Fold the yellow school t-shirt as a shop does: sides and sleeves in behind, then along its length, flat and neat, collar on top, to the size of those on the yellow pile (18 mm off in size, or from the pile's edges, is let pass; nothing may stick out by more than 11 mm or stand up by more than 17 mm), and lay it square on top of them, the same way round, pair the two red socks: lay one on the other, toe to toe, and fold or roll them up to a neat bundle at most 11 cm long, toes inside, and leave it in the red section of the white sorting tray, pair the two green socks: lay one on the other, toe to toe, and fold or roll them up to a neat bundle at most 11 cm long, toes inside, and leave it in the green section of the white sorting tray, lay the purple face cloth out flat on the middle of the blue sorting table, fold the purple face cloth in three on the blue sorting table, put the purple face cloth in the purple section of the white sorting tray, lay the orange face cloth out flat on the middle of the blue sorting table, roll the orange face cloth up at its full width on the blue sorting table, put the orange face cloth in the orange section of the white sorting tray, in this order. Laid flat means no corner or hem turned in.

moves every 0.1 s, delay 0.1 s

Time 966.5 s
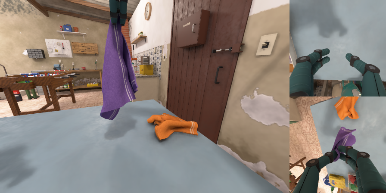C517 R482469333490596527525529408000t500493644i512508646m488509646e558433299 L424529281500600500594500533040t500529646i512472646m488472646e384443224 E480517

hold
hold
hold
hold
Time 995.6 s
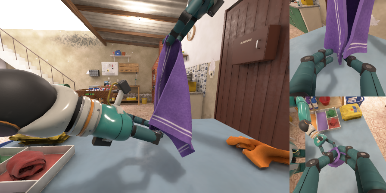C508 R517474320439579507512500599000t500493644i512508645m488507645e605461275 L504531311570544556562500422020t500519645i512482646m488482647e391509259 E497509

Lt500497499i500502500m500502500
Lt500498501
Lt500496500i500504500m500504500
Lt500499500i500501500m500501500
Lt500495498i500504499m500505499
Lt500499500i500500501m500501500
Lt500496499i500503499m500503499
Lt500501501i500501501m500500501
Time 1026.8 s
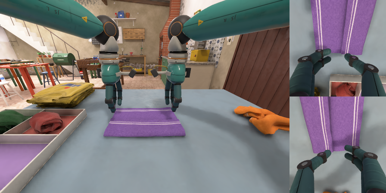C524 R526545335500600499500501600034t500474646i512525647m488525647e579477284 L472545335499600499501499400034t500526645i512475647m488475647e420469285 E500524

R500500504 L500500504
R500502510 L500501510
R499503515 L500503515
R499503519 L500504519499501500500
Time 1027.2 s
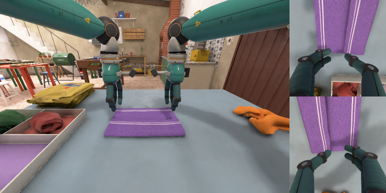C524 R526546339500600499500501600034t500474646i512525647m488525647e576477285 L472546338499600499501499400034t500526645i512475647m488475647e423470286 E500524

R500504519500501500500 L500505519
R500505517 L501506517
R499507515 L501508515
R499508514500500500500 L501509514
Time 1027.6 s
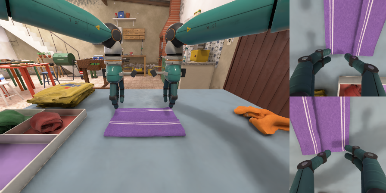C524 R526548346500600498501502600034t500474646i512525647m488525647e567479286 L473548346499600498500498400034t500526645i512475647m488475647e431474287 E500524

R500510512 L502510513500501499500
R501512511 L503511511
R501514509 L502512509
R500513506 L500513507
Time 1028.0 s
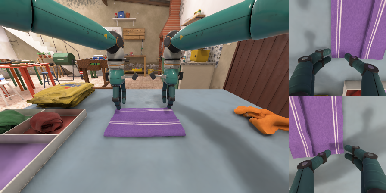C524 R526553351500600498501502600034t500474646i512525647m488525647e559482286 L473553351500600497499497400034t500526645i512475647m488475647e439479287 E500524

R499510504 L499511504
R499508503 L499509502
hold
hold
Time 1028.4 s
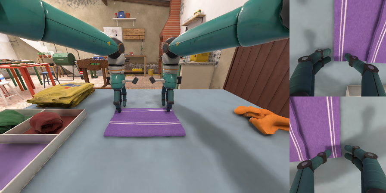C524 R526556352500600498501502600034t500474646i512525647m488525647e554484286 L473557352500600498499498400034t500526645i512475647m488475647e443481287 E500524

L500500501
hold
hold
hold
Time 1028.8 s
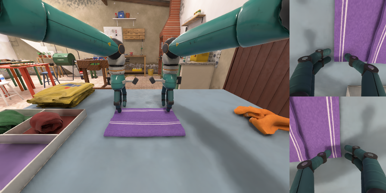C524 R526556352500600498501502600034t500474646i512525647m488525647e554484286 L473557352500600498499498400034t500526645i512475647m488475647e443481287 E500524

R500501500 L500501500
R500502500
R500503500 L500502500
R500503500 L500503500
R500503500
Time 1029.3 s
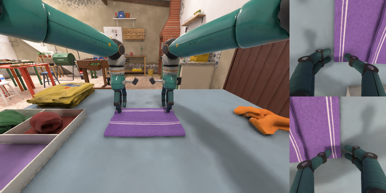C524 R526557352500600498501502600034t500474646i512525647m488525647e554484286 L473557352500600498499498400034t500526645i512475647m488475647e443482287 E500524

L500503500
R500503500
Rt500499500
L500503500
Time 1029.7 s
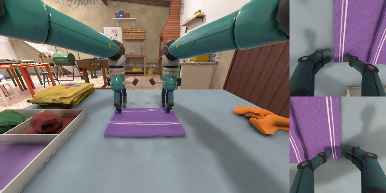C524 R526558352500600498501502600033t500475645i512525647m488525647e553485286 L473558352500600498499498400033t500526645i512475647m488475647e444482287 E500524

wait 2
Rt500498501 Lt500501501
R500502501501500500500 L500502500502499501500
R500502500502500500500
R500502500 L500502500503500500500t500502501
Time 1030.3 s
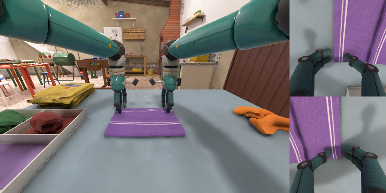C524 R526558352500600499501501600033t500475645i512525647m488525647e555484286 L473558352500600499500499400033t500525645i512475647m488475647e442482287 E500524

R500502500502500500500t500497501 L500502501503500500500
L500502500
Rt500501500i500498499m500498499 L500502500502500500500t500498500i500502500m500502500
R500502499501501500500t500505499i500495499m500496499 L500502499t500494499i500505499m500505499
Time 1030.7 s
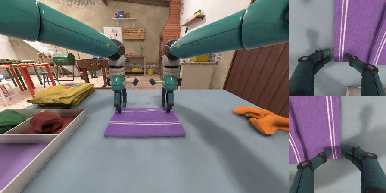C524 R526558352500600501501499600033t500475645i512525647m488525647e557484286 L473557352500600502499502400033t500525645i512475647m488475647e439481287 E500524

R500502498t500501500i500499500m500499500 L500502498t500499500i500501500m500501500
Rt500503500i500497500m500498500 L500502499t500496499i500503499m500503499
R500502499t500501501m500498501 L500502499t500498500i500503500m500503500
R500502498t500503501i500496500m500496500 L500502498t500499500i500501500m500502500
